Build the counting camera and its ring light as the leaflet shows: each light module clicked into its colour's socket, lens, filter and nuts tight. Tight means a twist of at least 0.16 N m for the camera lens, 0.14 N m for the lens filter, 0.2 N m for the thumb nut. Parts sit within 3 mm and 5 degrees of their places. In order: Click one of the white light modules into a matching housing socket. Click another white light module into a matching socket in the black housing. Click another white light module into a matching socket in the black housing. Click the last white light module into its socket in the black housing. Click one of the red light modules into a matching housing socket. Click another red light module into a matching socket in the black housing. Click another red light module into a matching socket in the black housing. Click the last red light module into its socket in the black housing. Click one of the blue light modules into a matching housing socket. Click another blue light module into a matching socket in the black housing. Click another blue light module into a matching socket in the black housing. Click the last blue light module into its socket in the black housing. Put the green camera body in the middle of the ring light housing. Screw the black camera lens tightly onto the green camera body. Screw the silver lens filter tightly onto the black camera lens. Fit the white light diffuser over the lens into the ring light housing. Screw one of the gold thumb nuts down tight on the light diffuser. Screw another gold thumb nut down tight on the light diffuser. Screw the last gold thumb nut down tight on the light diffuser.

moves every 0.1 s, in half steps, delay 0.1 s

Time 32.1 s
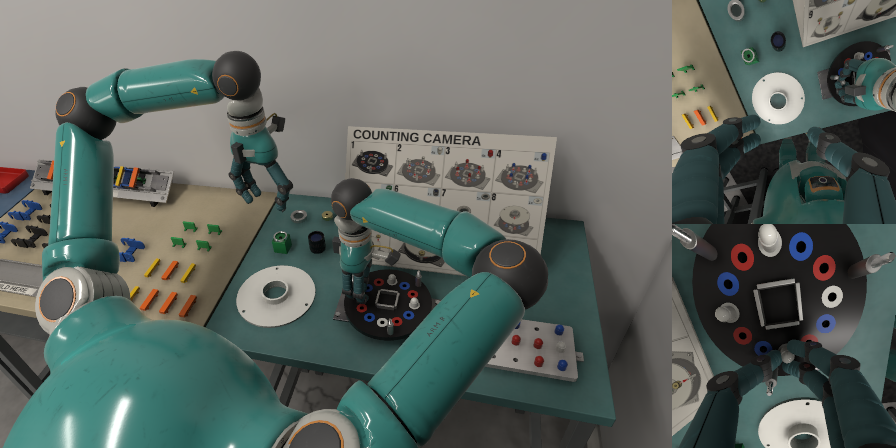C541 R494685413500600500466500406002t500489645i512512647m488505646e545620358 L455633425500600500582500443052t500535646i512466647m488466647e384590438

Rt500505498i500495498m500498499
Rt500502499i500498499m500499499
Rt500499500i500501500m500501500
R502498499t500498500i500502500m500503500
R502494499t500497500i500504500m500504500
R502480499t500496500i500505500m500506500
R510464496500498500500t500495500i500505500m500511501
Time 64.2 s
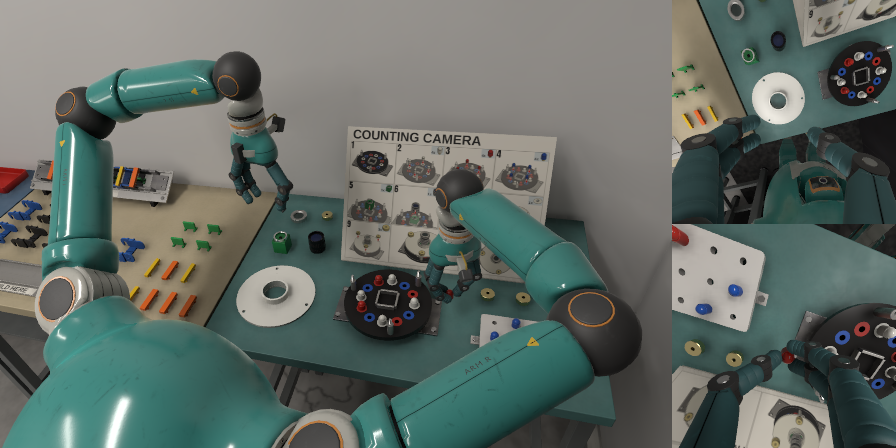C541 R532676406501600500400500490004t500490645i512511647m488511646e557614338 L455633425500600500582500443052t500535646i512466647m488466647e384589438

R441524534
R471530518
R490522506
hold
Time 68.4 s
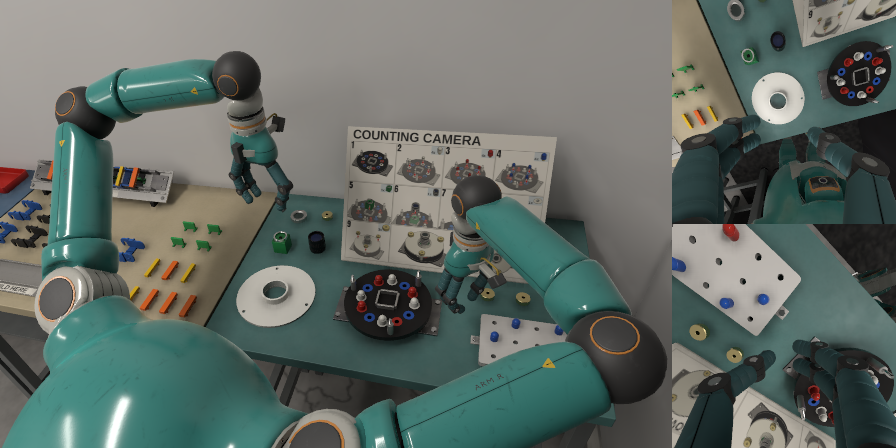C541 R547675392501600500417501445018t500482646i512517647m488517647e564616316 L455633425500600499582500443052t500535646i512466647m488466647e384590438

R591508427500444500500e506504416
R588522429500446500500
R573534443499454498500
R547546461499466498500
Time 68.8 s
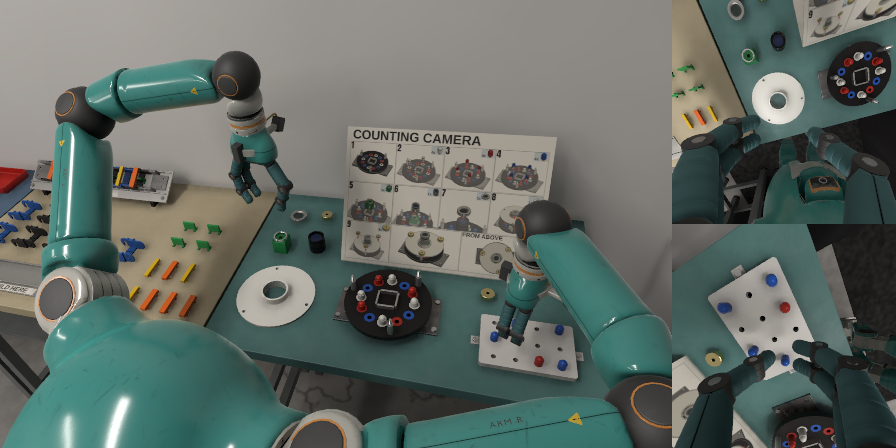C541 R566678377500600501445501417018t500482646i512517647m488517647e565617300 L455632425500600500582500443052t500535646i512466647m488466647e384589438

R525548480499480498500
R511542491
R503530498500498500500
hold
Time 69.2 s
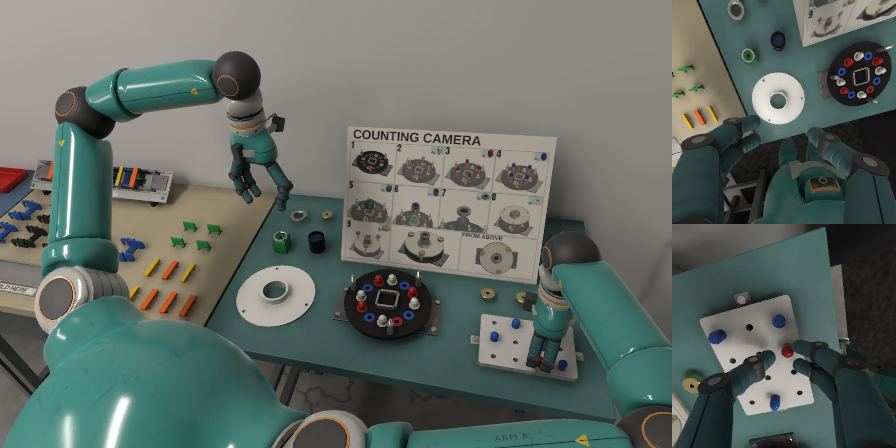C541 R571688373500600500456500410018t500482646i512517647m488517647e565620298 L455633425500600499582500443052t500535646i512466647m488466647e384589438

hold
hold
Rt500505500i500495500m500495500
hold
Rt500505500i500495500m500495500
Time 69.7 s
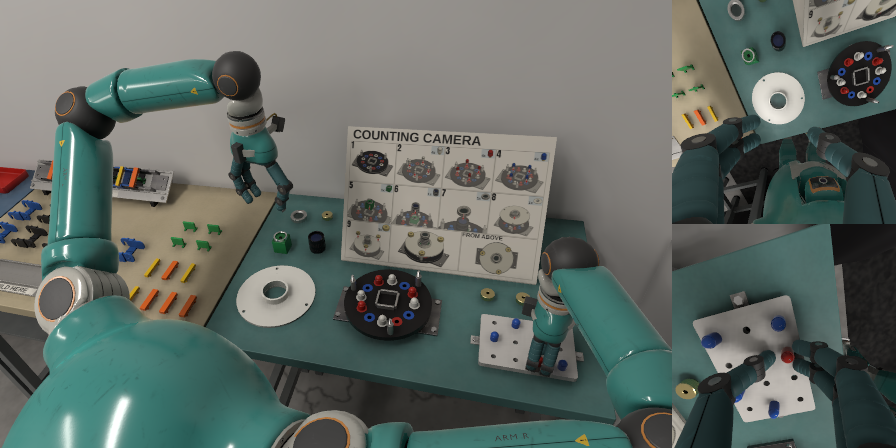C541 R571688373500600500456500410013t500484646i512515647m488515647e565620298 L455633425500600500582500443052t500535646i512466647m488466647e384589438

Rt500505500i500495500m500495500
Rt500505500i500495500m500495500
Rt500501499i500499499m500499499
Rt500504498i500497498m500497498
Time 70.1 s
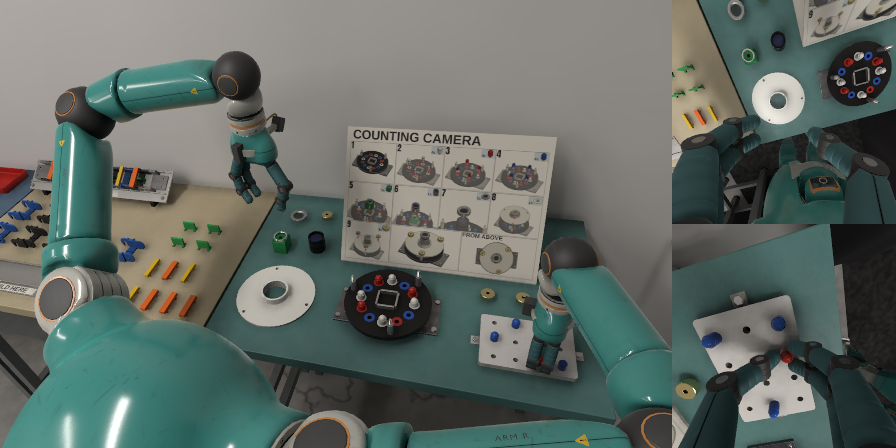C541 R571688373500600500456500410006t500488646i512512647m488511647e565620298 L455633425500600500582500443052t500535646i512466647m488466647e384589438

Rt500507496i500495497m500495497
Rt500507497i500495498
Rm500496499
hold
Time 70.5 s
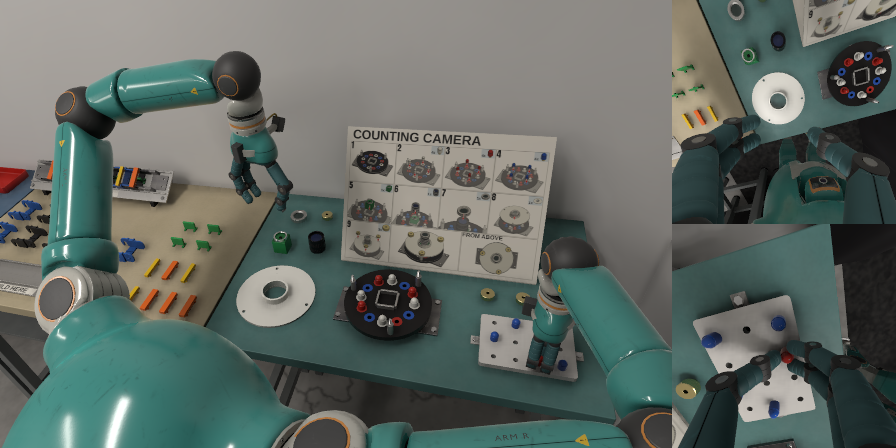C541 R571688373500600500456500410004t500489645i512511646m488510646e565620298 L455633425500600500582500443052t500535646i512466647m488466647e384589438

hold
R501494502
R500480500
R489466505500496500500
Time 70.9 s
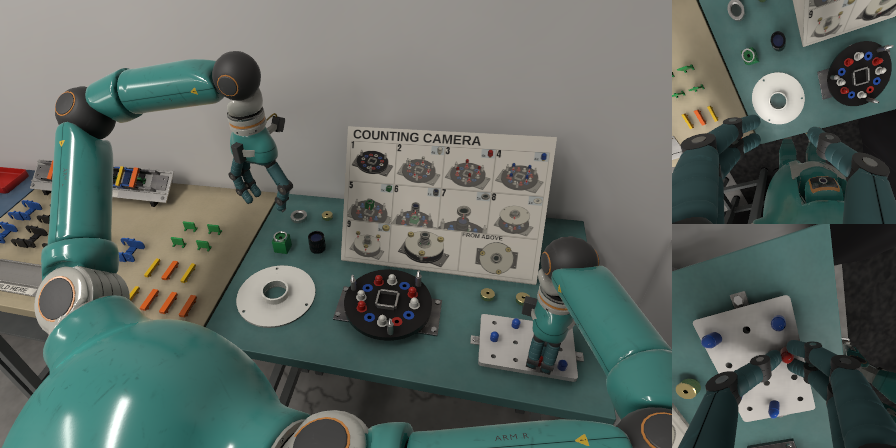C541 R571687373500600500456500410004t500489645i512511646m488511646e565620298 L455633425500600500582500443052t500535646i512466647m488466647e384589438

R471458511500490500500
R445464522500472500500
R417476533499450498500
R398486540497434499500e500492549
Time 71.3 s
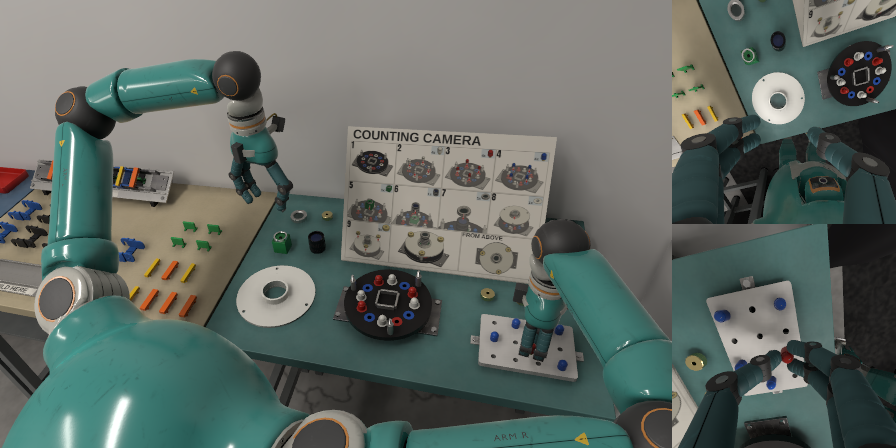C541 R563680376500600501470501405004t500489645i512511646m488511646e565618302 L455633425500600500582500443052t500535646i512466647m488466647e384589438

R393490543498428501500e498490558
R393490543499428503500
R392490542501428502500
R392492542500428500500
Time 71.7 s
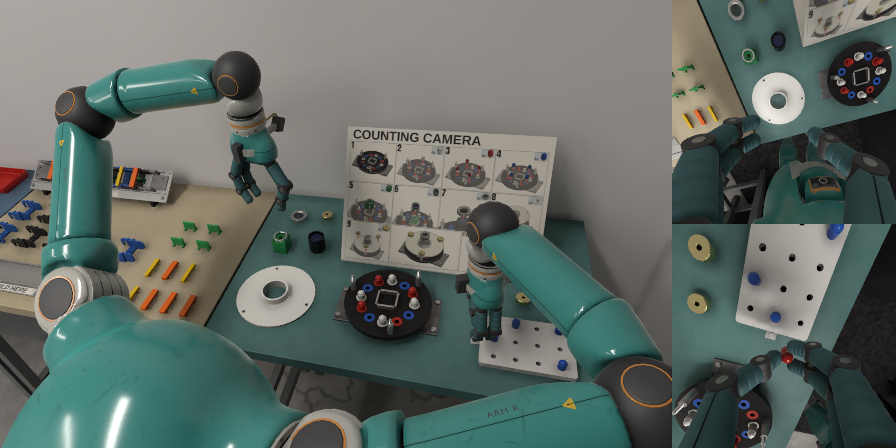C541 R540677385500600500522500402004t500489645i512511646m488511646e564617316 L455633425500600500582500443052t500535646i512466647m488466647e384589438

R393494541500428500500
R399500539500434500500e478498582
R411510534500444500500e475500577
R434520527499462503500e479508560
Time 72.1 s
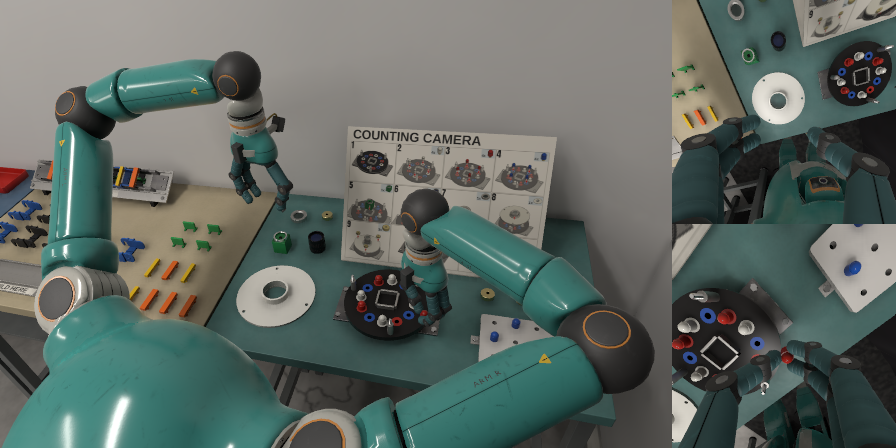C541 R517677393501600500567499426004t500489645i512511646m488511646e560617333 L455633425500600500582500443052t500535646i512466647m488466647e384589438

R463528516499484503500
R485524507
R496512500
hold
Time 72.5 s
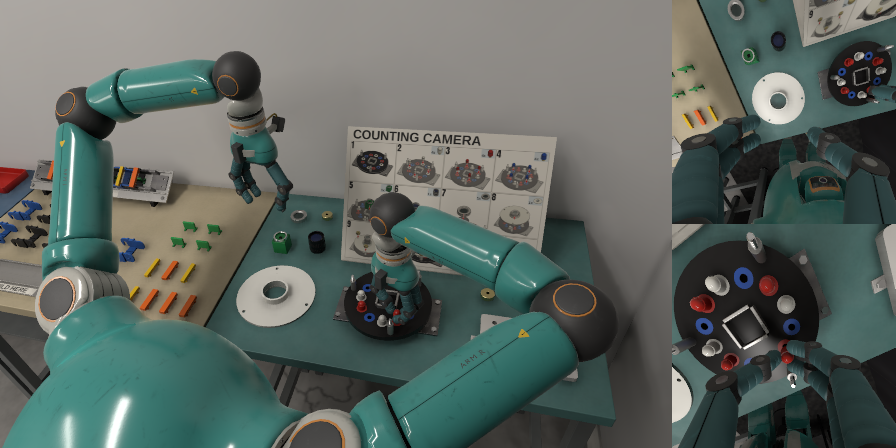C541 R510682396500600500575500434004t500489645i512511646m488511646e558619338 L455633425500600500582500443052t500535646i512466647m488466647e384590438

hold
hold
R500502500t500510496i500491497m500492497
R501506502t500516492i500486494m500487494
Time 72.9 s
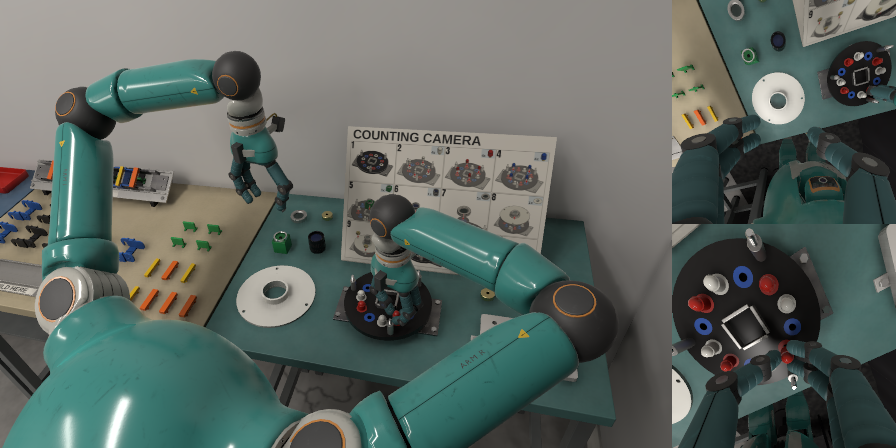C541 R510682396500600500575500434004t500490645i512511646m488510646e558619338 L455633425500600500582500443052t500535646i512466647m488466647e384590438

R501510502t500517492i500485494m500486494
R500514500
R500518500t500517491
R500522500500498500500
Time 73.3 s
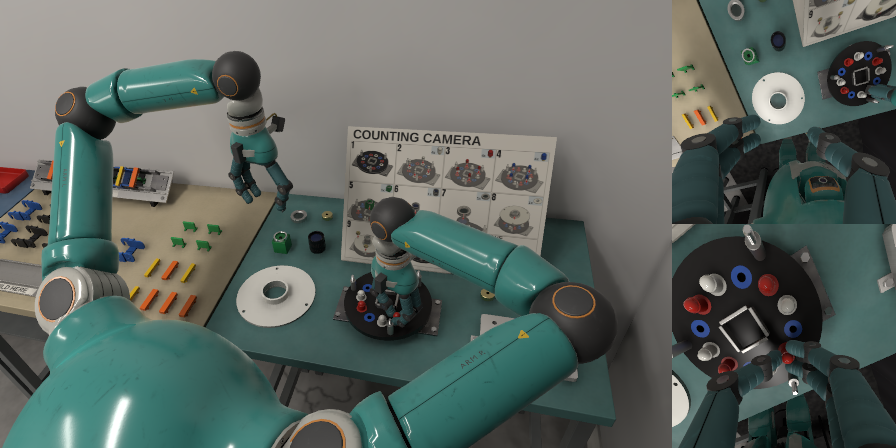C541 R510684396500600500575500434001t500491644i512510646m488509646e558620338 L455632425500600500582500443052t500535646i512466647m488466647e384589438

R502524499
R502526499
hold
R502518499
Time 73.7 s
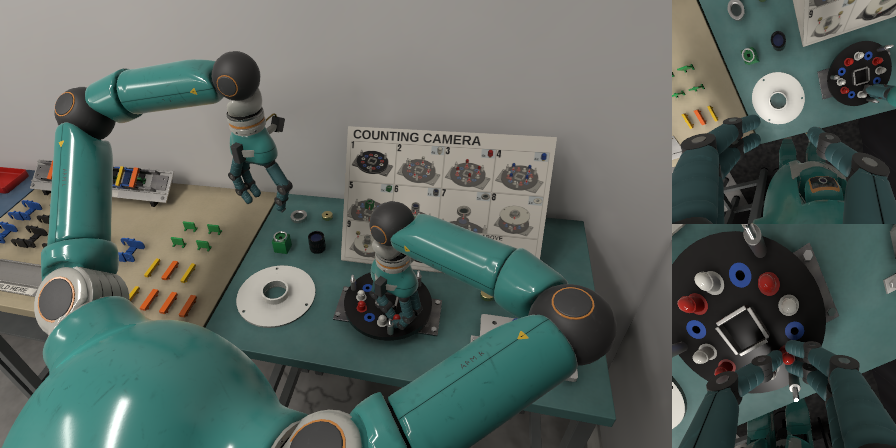C541 R510685396501600501576500435001t500491644i512510646m488509645e558621339 L455633425500600500582500443052t500535646i512466647m488466647e384590438

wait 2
R502510499t500513494i500489496m500490496
R502504499t500510496i500491497m500492497
R502500499t500509496i500492497m500494497
R502496499t500508497i500493498m500495498
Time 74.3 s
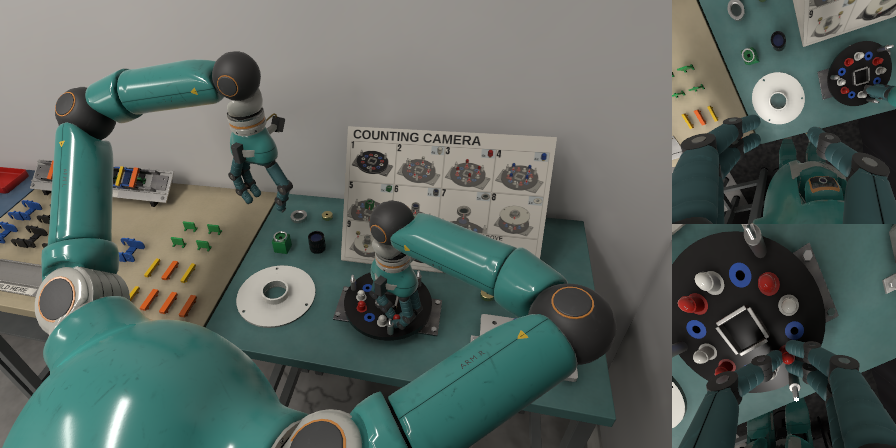C541 R510685396500600500576500435002t500490644i512510646m488509646e558621339 L455633425500600499582500443052t500535646i512466647m488466647e384590438

Rt500507497i500494498
Ri500494498m500495499
Rt500506498i500495498m500496499
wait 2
Rt500503498i500498498m500499499
Rt500497500i500503500m500504500
Rt500493500i500506500m500507500
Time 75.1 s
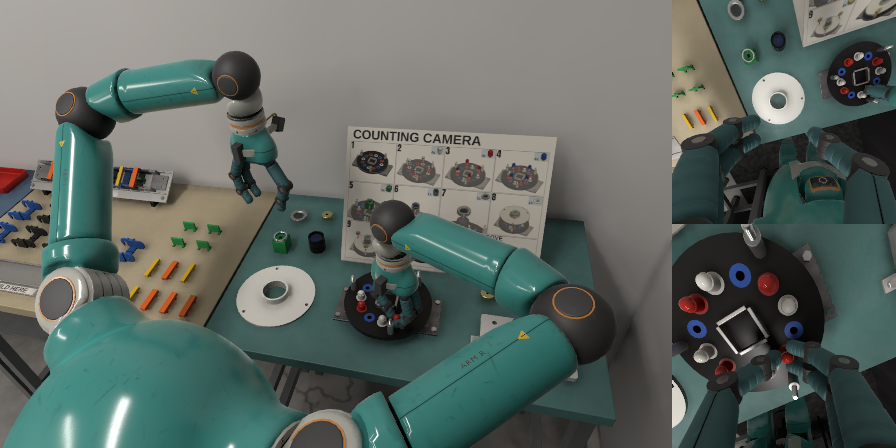C541 R510685396500600500576500435004t500489645i512511646m488510646e558621338 L455633425500600500582500443052t500535646i512466647m488466647e384590438

R500496500t500493500i500506500m500508500
R500482500
R506468499500502500500i500502500
R529460494500510500500m500500501
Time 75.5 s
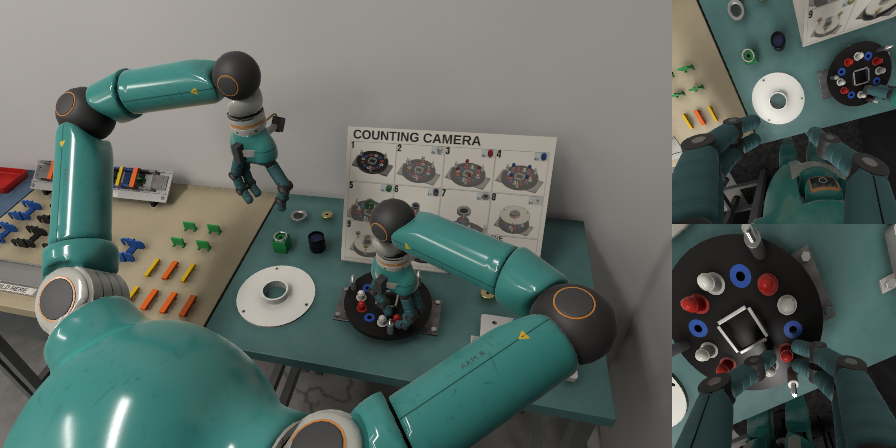C541 R510682396500600500575500434018t500482645i512517646m488517646e558619338 L455633425500600500582500443052t500535646i512466647m488466647e384590438

R555460487500516500500
R583474481500522500500e519486439
R603490476500526500500e519492432
R612500475500528500500
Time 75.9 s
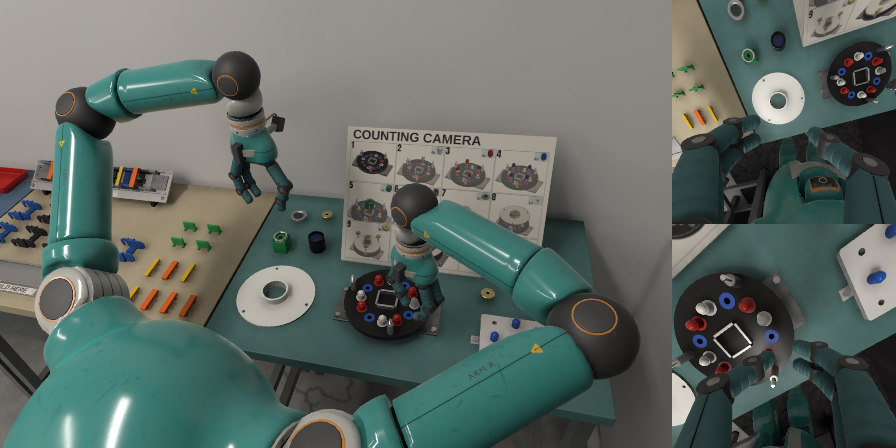C541 R524675393500600500566500425018t500482645i512517646m488517647e562616326 L455632425500600499582500443052t500535646i512466647m488466647e384589438

R612506475499528498500
R604518478499526498500
R591532479500524500500
R563544484500520500500
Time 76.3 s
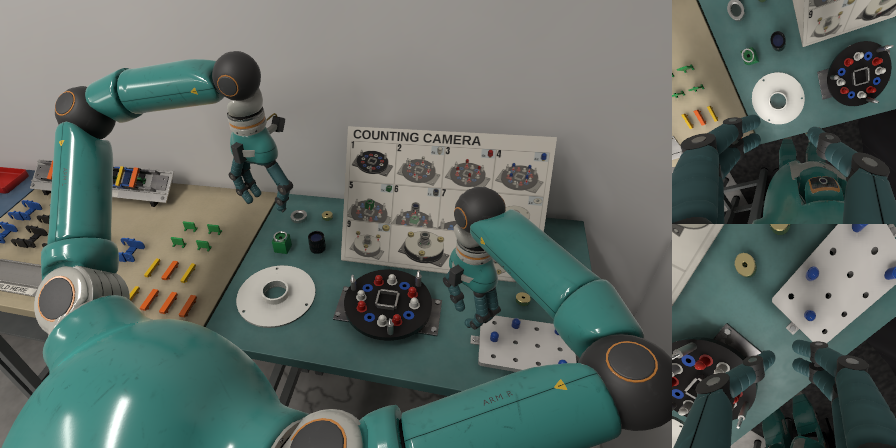C541 R547678388500600500550500413018t500482645i512517646m488517647e565619314 L455633425500600499582500443052t500535646i512466647m488466647e384589438

R537546491499514498500
R518542498
R506534499
R502520499502500499500
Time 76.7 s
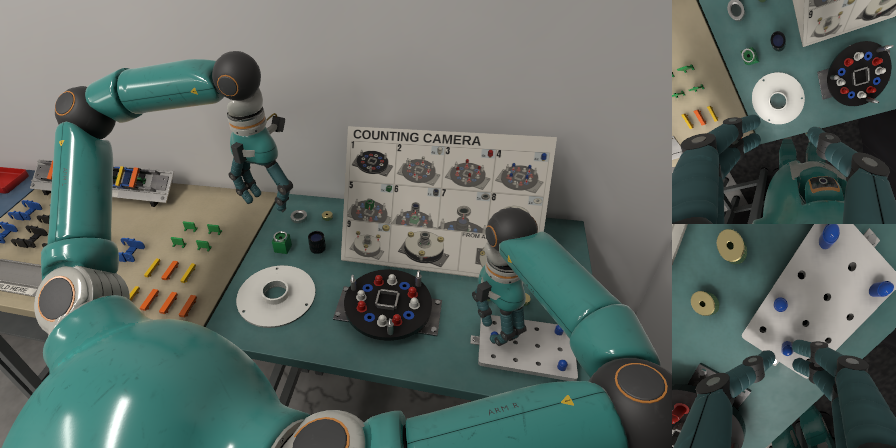C541 R554687387500600500542500409018t500482645i512517646m488517647e566623313 L455633425500600499582500443052t500535646i512466647m488466647e384589438

hold
hold
hold
R499498503t500504500i500495500m500494499
R498498504
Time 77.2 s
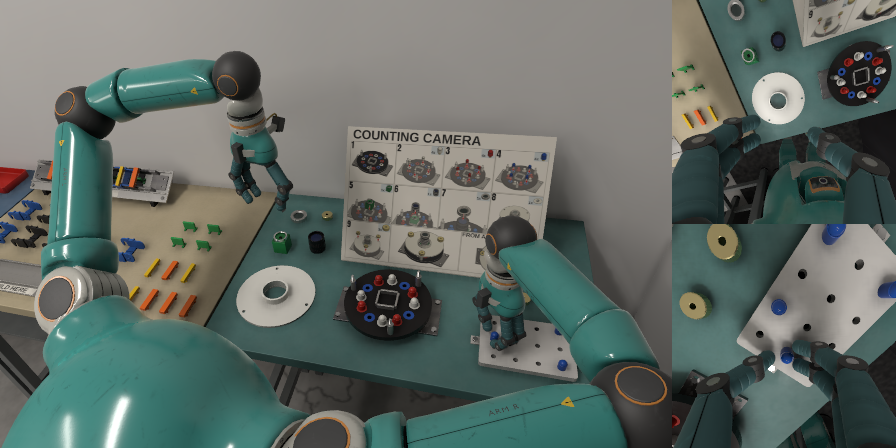C541 R555689387501600500542500409018t500482645i512517646m488517647e566623313 L455633425500600500582500443052t500535646i512466647m488466647e384589438

Ri500495500m500495500
Rt500504500i500495500m500496500
Ri500495500m500496500
R500498500t500501501i500499500m500499500
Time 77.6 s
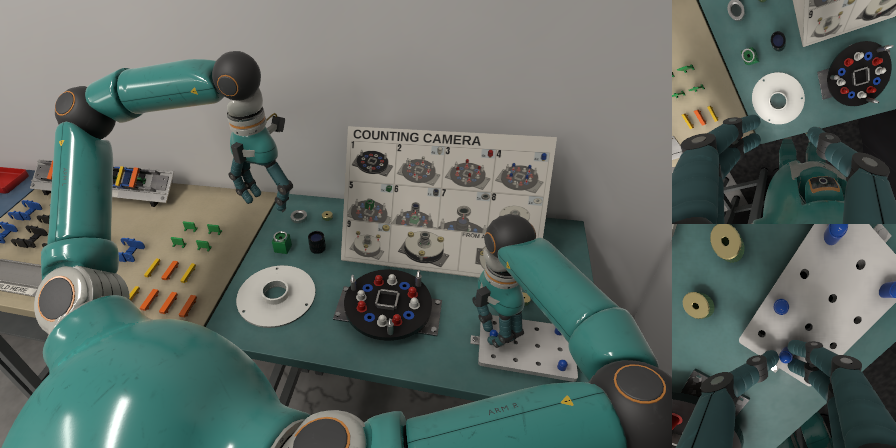C541 R554688387501600500542500409007t500486645i512512647m488511647e566623313 L455633425500600500582500443052t500535646i512466647m488466647e384589438

R500486500t500502499i500498499m500498499
R498472501t500506497i500496498m500496498
R488454503e494476506
R470442509t500506498i500495498m500495498
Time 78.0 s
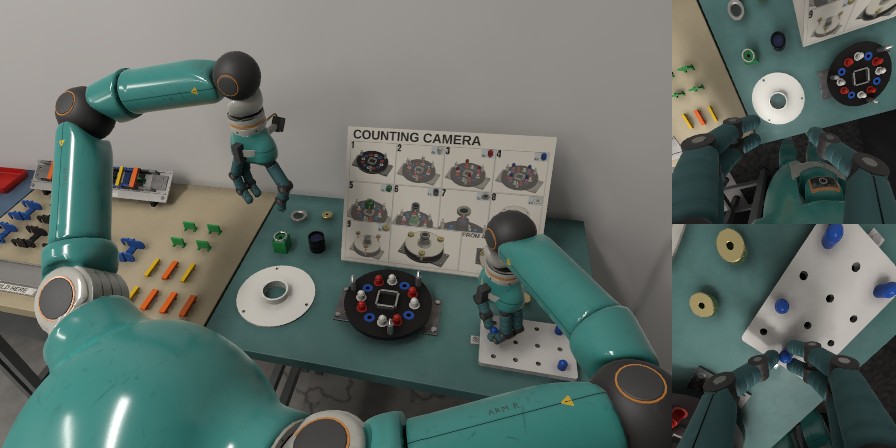C541 R554684387500600500542500409005t500487645i512511647m488510646e565620313 L455633425500600500582500443052t500535646i512466647m488466647e384589438

R438454522
R408474534i500495498
R392492539498502501500
R391500540
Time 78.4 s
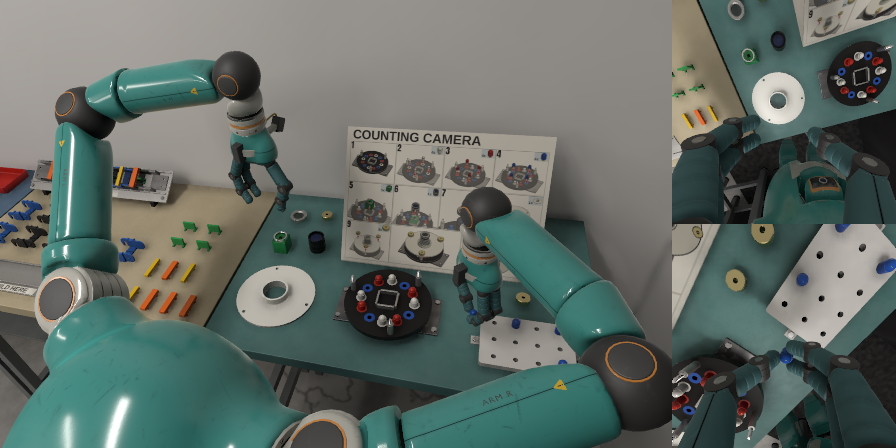C541 R539676392501600500542500409005t500488645i512510646m488510646e563618323 L455633425500600500582500443052t500535646i512466647m488466647e384589438

R400510536e480496569
R414516532501500502500e478498563
R442524520e484504543
R469526510
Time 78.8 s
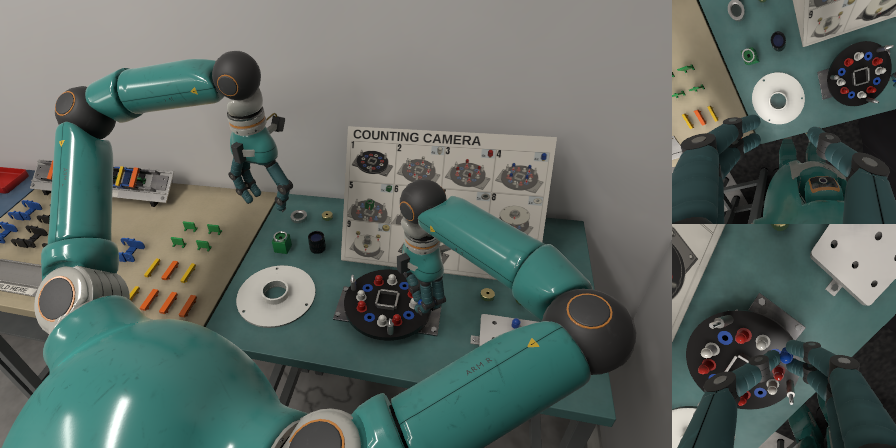C541 R519678399500600500542500409005t500488645i512510646m488510646e559618336 L455633425500600500582500443052t500535646i512466647m488466647e384590438

R489516505
hold
hold
hold
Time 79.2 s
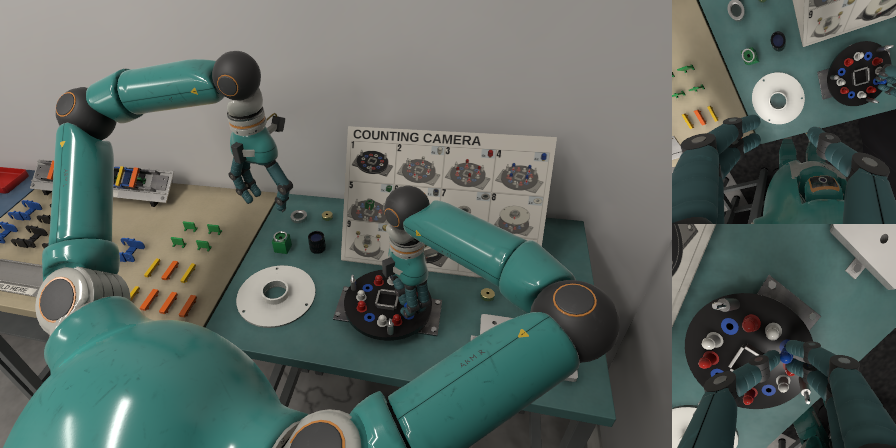C541 R516681400500600500541500409005t500488645i512510646m488510646e558618338 L455632425500600500582500443052t500535646i512466647m488466647e384590438

R502506499t500508496i500493497m500492497
R502510499t500510496i500491497m500491497
R502512499
R502510499i500492497
R502510499t500510496
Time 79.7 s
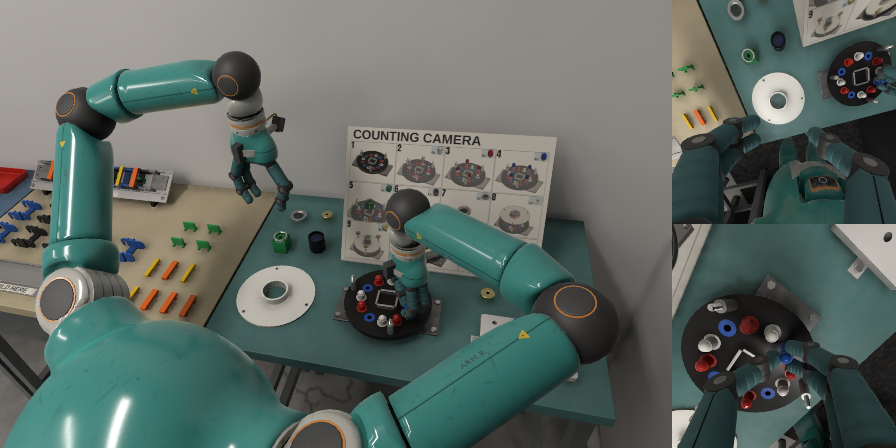C541 R516683400500600500542500409003t500488645i512509646m488509646e559619338 L455633425500600500582500443052t500535646i512466647m488466647e384590438

R502512499
hold
hold
hold
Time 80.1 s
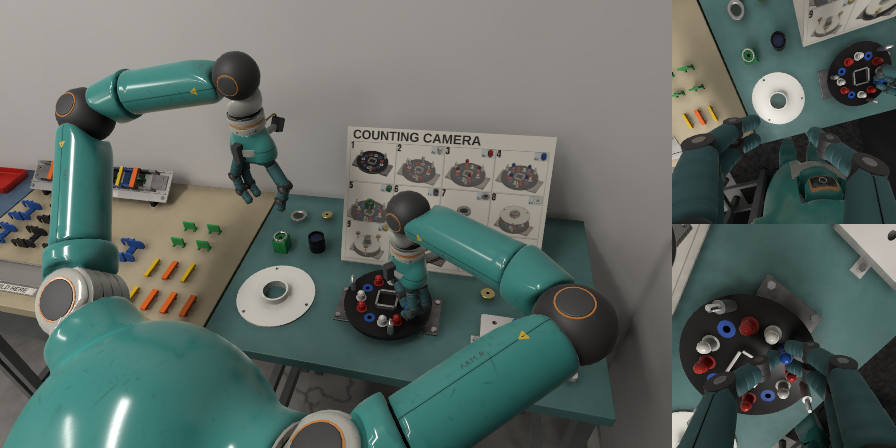C541 R517683400500600500542500409003t500488645i512509646m488508646e559620338 L455633425500600500582500443052t500535646i512466647m488466647e384590438

R501516497t500515493i500489496m500488495
R500522496t500517492i500488495m500487494
R501526494m500487494
R502526496t500517492i500488495
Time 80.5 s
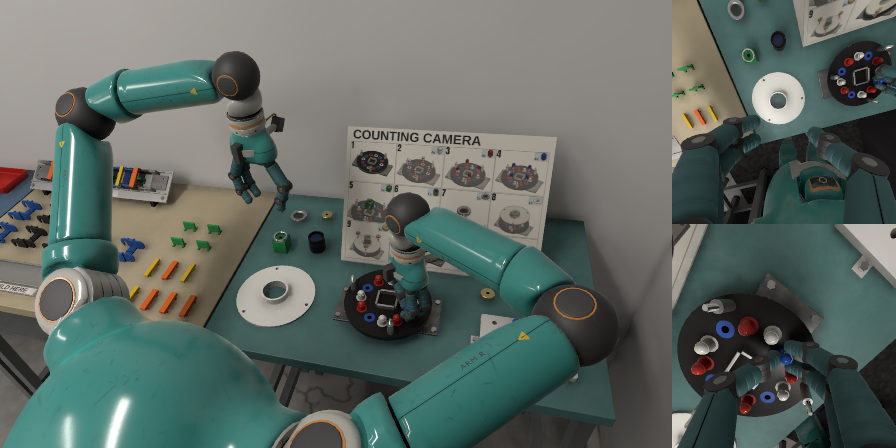C541 R516685400500600501542501409002t500489644i512508646m488507646e559620338 L455633425500600500582500443052t500535646i512466647m488466647e384590438

hold
R501518497i500487494
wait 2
R501510497t500513494i500490496m500490496
R501504497t500511496i500492497m500492497
R501500497t500509497i500493498m500493498
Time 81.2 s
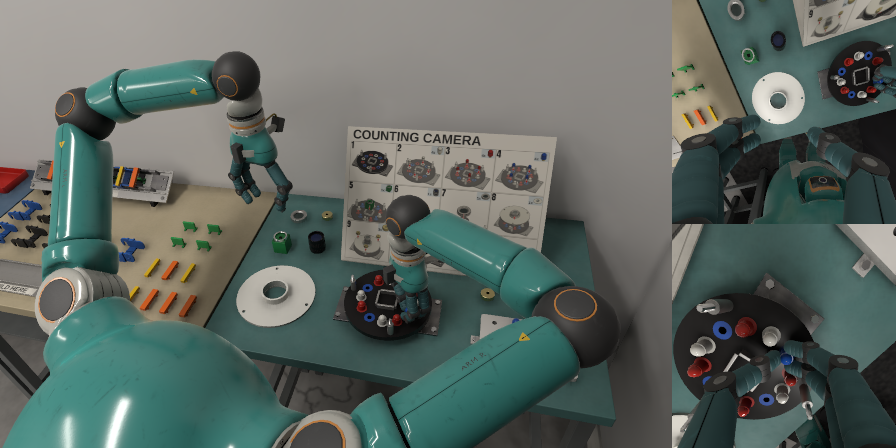C541 R516685400500600501541500409002t500489644i512508645m488508646e559621337 L455633425500600500582500443052t500535646i512466647m488466647e384590438

R501496497t500508497i500494498m500494498
Rt500507497
Ri500495498m500494497
Rt500506497
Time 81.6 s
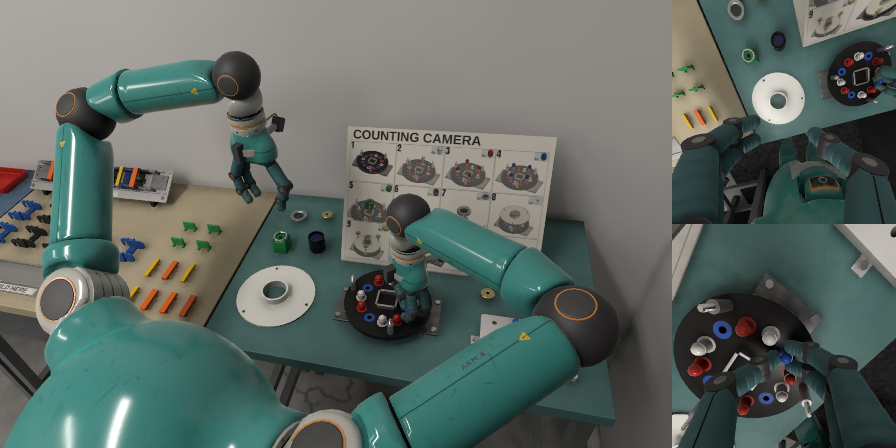C541 R517685400500600500542500409004t500488645i512509646m488508647e559620337 L455632425500600500582500443052t500535646i512466647m488466647e384590438

Rt500506498m500495498
Rt500505499i500497499m500496499
Rt500502500i500499500m500499500
Rt500499500i500501500m500501500
Rt500498500i500502500m500502500
R500496500t500497499i500504499m500503499
R500482500t500496500i500505500m500504500
R506468499500506500500t500497500m500504500
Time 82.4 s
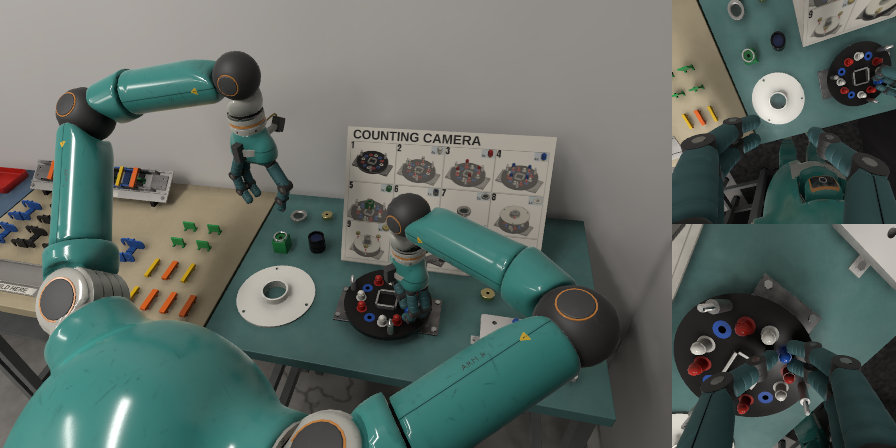C541 R517683399500600500542500409011t500484645i512513646m488511646e559620337 L455633425500600500582500443052t500535646i512466647m488466647e384590438

R531458497500526500500t500499500i500504500m500505500
R561460492500550500500i500503500
R588482490500570500500m500503500
R606506485500582500500t500499500e517498447
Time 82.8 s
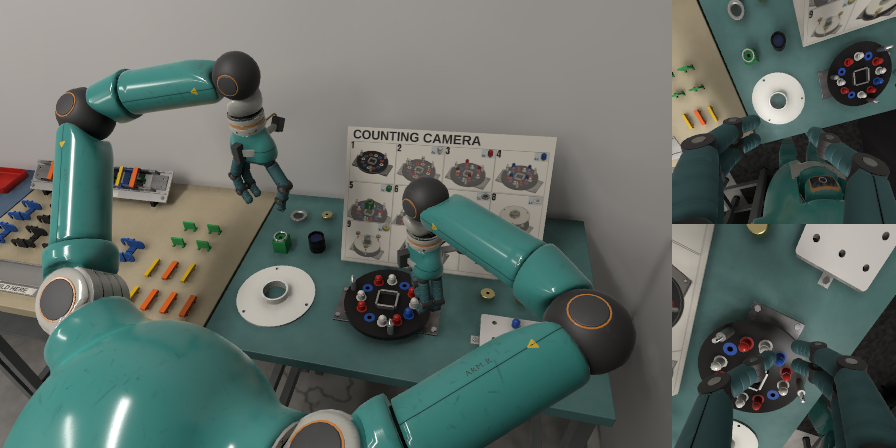C541 R528676398500600500510500400016t500483645i512516646m488516646e561617330 L455632425500600500582500443052t500535646i512466647m488466647e384590438

R614520483500586500500e514500451
R614520486500586500500
R609524486499582498500
R602524486499578498500
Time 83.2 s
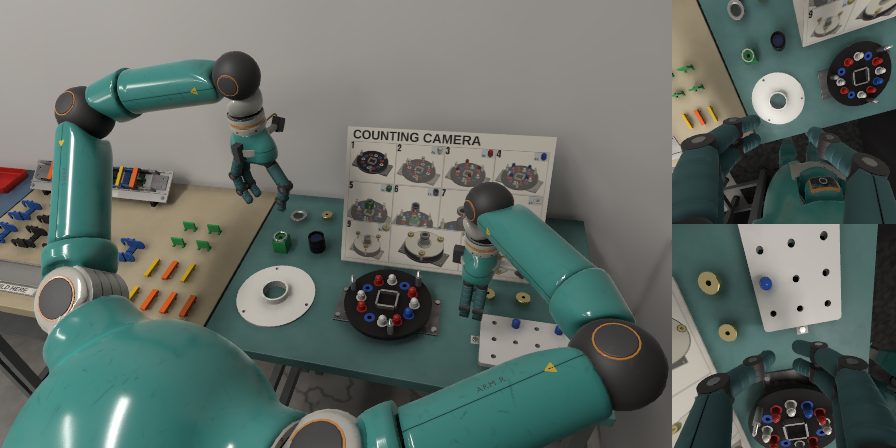C541 R552680395500600500449500414018t500482645i512517646m488517646e564618321 L455633425500600499582500443052t500535646i512466647m488466647e384589438

R582526489500560500500
R559528492502540499500
R535530495501522497500
R520528497
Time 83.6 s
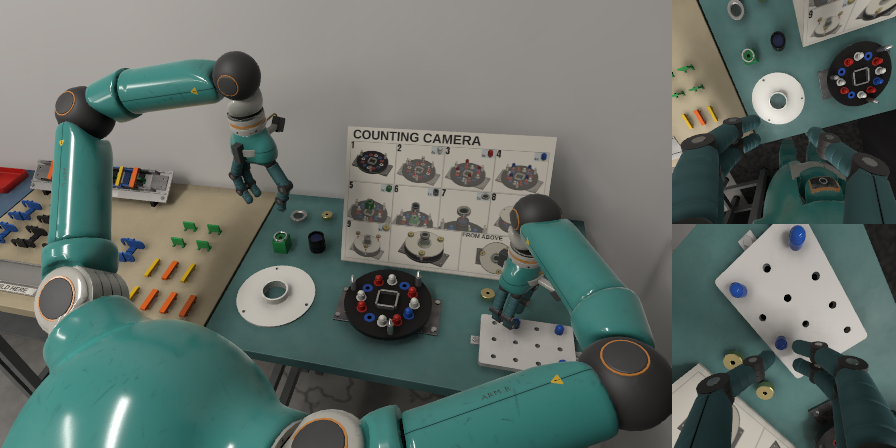C541 R566686393500600500423500436018t500482645i512517646m488517646e565621319 L455633425500600500582500443052t500535646i512466647m488466647e384589438

R509518499
hold
hold
Rt500503500i500497500m500496500
Rt500504500i500496500m500495500
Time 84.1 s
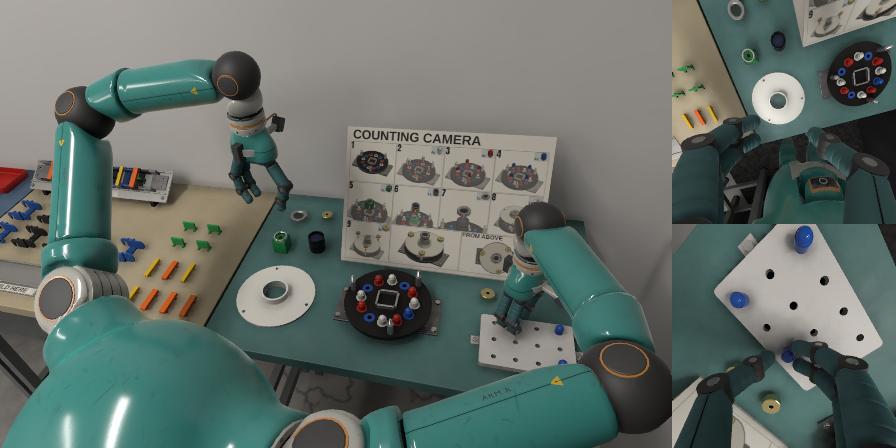C541 R567688393500600500423500436017t500482645i512516646m488516647e565622319 L455633425500600500582500443052t500535646i512466647m488466647e384589438

Rt500504500m500495500
Rt500504500i500496500m500495500
Rt500504500i500496500m500495500
Rt500504500i500496500m500495500
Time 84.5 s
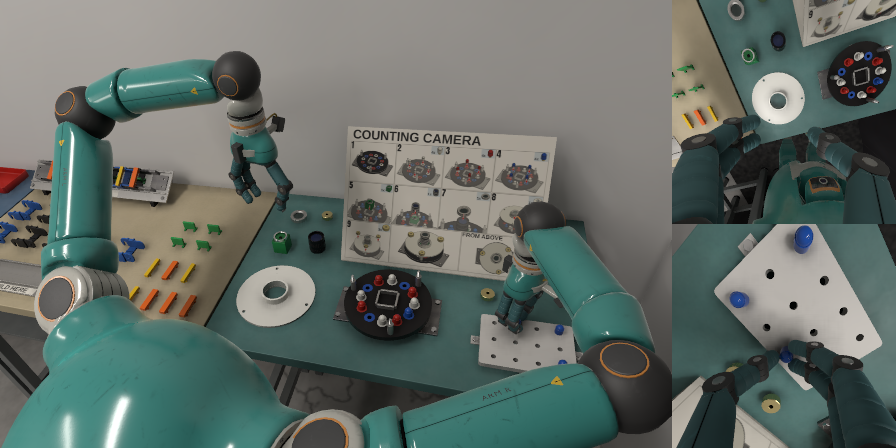C541 R567688393500600500423500436007t500487645i512512646m488511647e565622319 L455633425500600500582500443052t500535646i512466647m488466647e384589438

Rt500501500i500499500m500499500
Rt500504498i500497498m500497498
Rt500506497i500496498m500496497
hold
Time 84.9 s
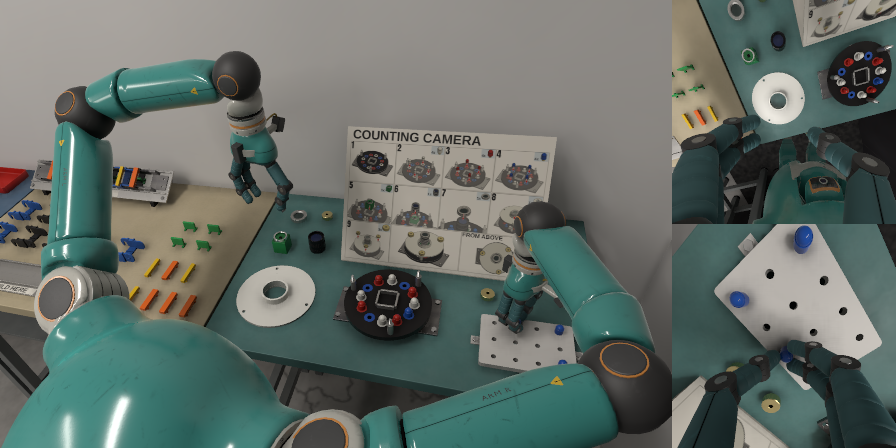C541 R567688393500600500423500436005t500488645i512512646m488509646e565622319 L455633425500600500582500443052t500535646i512466647m488466647e384589438

Rt500506498i500495499m500495499
hold
R498498501i500494498
R498486501
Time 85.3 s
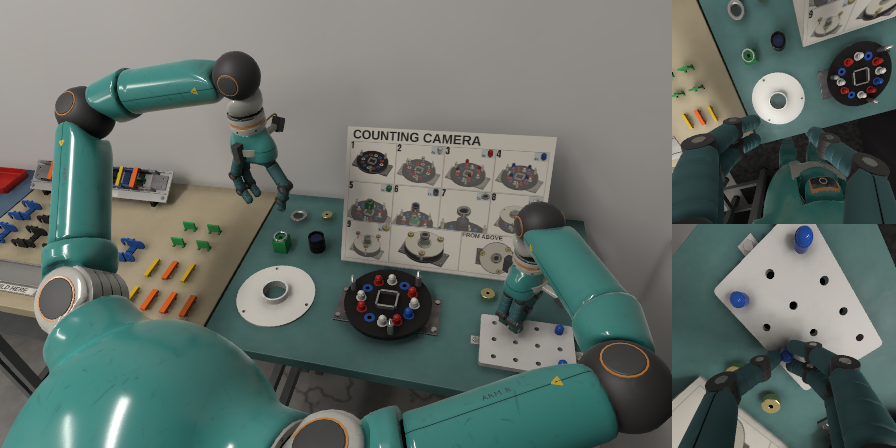C541 R567688393500600500423500436004t500489645i512511647m488509647e565622319 L455633425500600500582500443052t500535646i512466647m488466647e384589438

R498468501
R488446500500502500500
R469432503500504500500
R432442507500506500500e491468508
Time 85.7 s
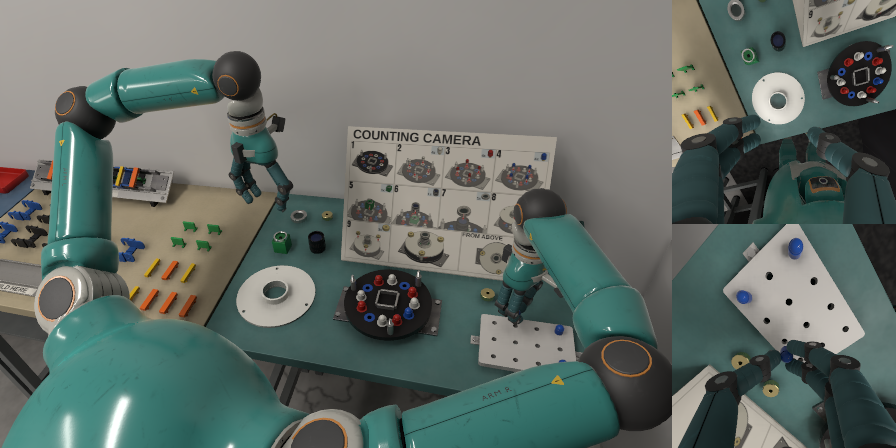C541 R564678394500600500422500437004t500489645i512511646m488509647e564618318 L455633425500600500582500443052t500535646i512466647m488466647e384589438

R399464511500510500500
R379484514500512500500
R374494513499510503500
R374500513499510503500
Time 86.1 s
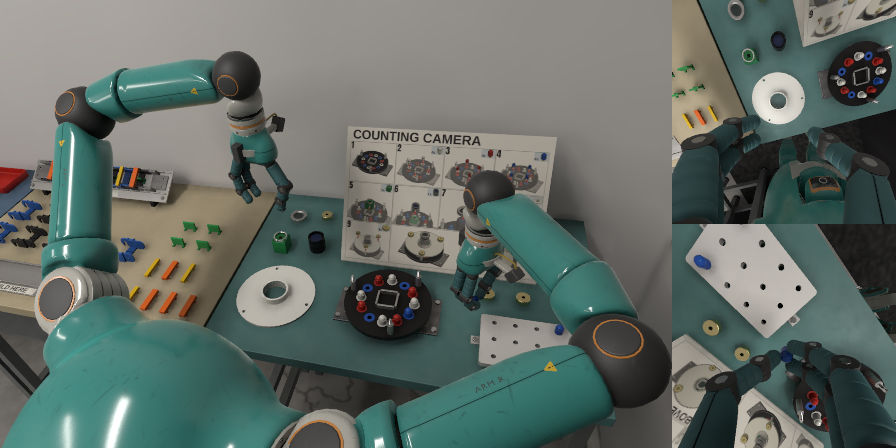C541 R540673396500600500418500443004t500489645i512511646m488509647e562614324 L455633425500600500582500443052t500535646i512466647m488466647e384589438

R374500513500512500500e480486555
R374502513500512500500e472482565
R376504513501510502500e469486567
R387516512499510503500e467494568
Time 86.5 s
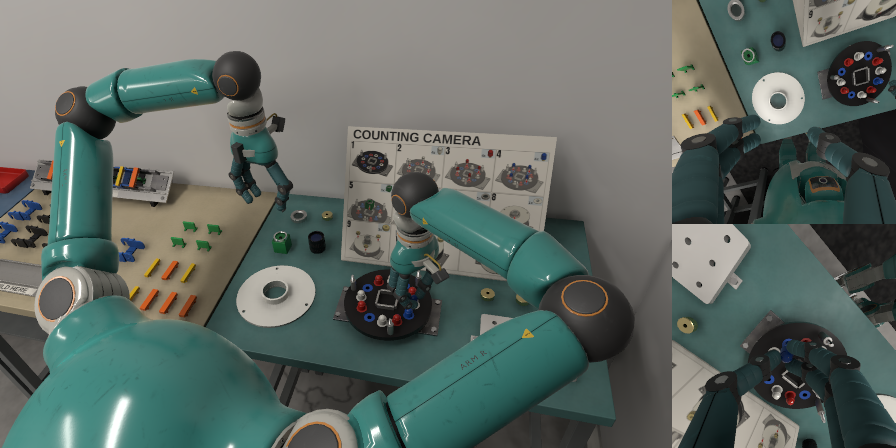C541 R513673398501600500413501450004t500489645i512511646m488509647e556611337 L455633425500600500582500443052t500535646i512466647m488466647e384589438

R404530508499508503500
R438538506
R472538504501502502500
R492522503
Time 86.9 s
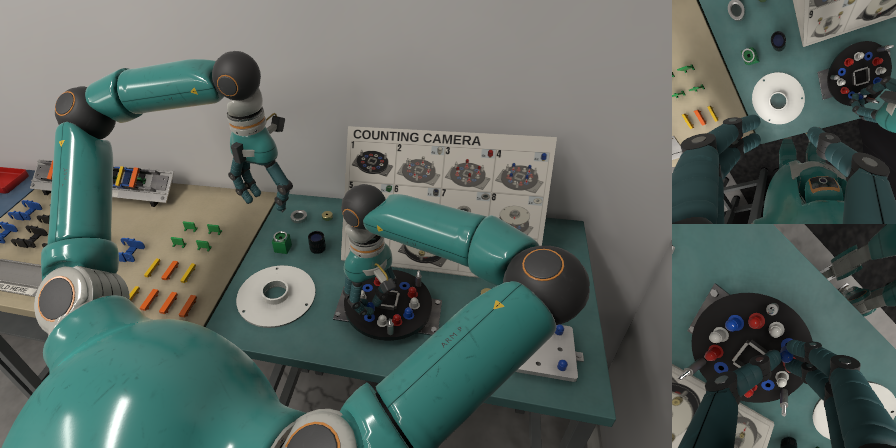C541 R499681399500600500411500453004t500489645i512511646m488509647e552613347 L455633425500600499582500443052t500535646i512466647m488466647e384589438

R497508499
hold
hold
R503502501t500507497i500494497
R503506501t500510495i500491496m500493496
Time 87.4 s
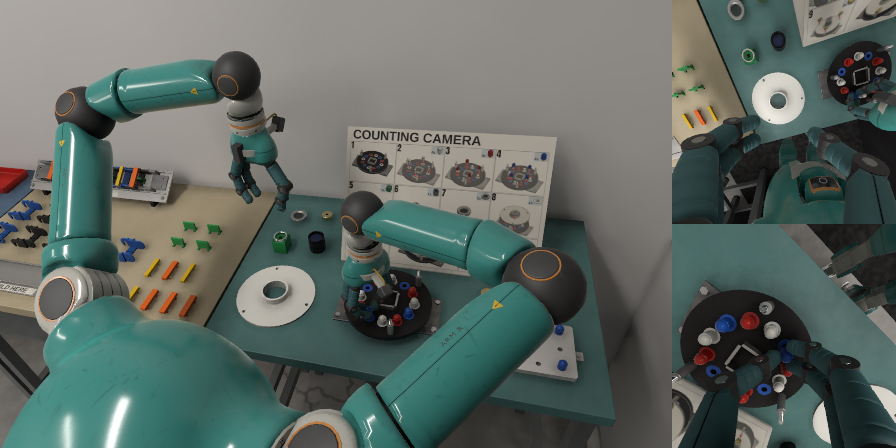C541 R498682399500600500411500454004t500489645i512511646m488509647e552613347 L455633425500600500582500443052t500535646i512466647m488466647e384589438

R503510501t500511495m500492496
R501510502i500490497
R500510500
R500510500
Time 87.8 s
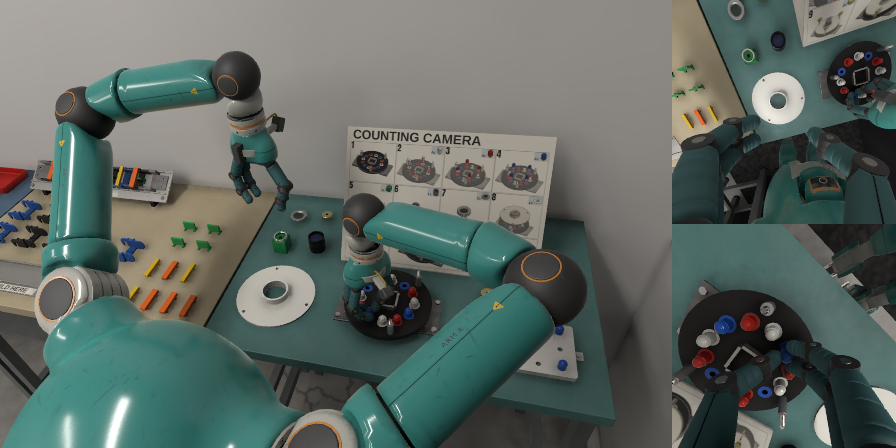C541 R499683400500600500411500454003t500489645i512511646m488508646e552614347 L455632425500600500582500443052t500535646i512466647m488466647e384589438

hold
hold
R500502500t500509496i500492496m500494498
R500496500t500508497i500492497m500495499
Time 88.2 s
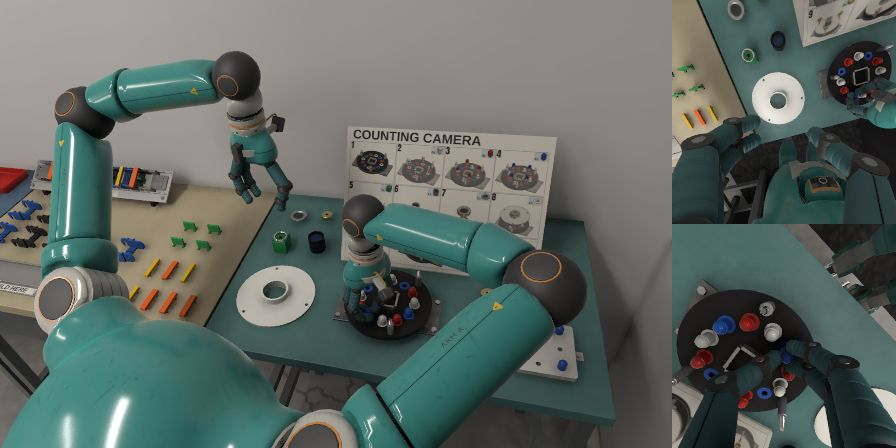C541 R498683399500600500411500454002t500489645i512511646m488507646e552614347 L455633425500600500582500443052t500535646i512466647m488466647e384589438

R501494502t500507497i500493497
R501492502t500507498m500496499
Rt500506498i500494498m500496498
R500498500
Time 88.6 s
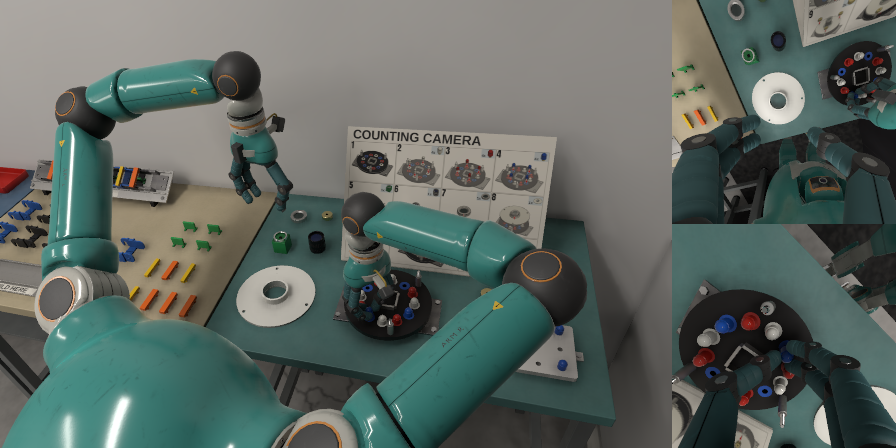C541 R499682400500600500411500454003t500489645i512511646m488508647e552614347 L455633425500600500582500443052t500535646i512466647m488466647e384589438

hold
Rm500497499
Rt500507497i500492497m500496498
R500502500t500510495i500490496m500493497
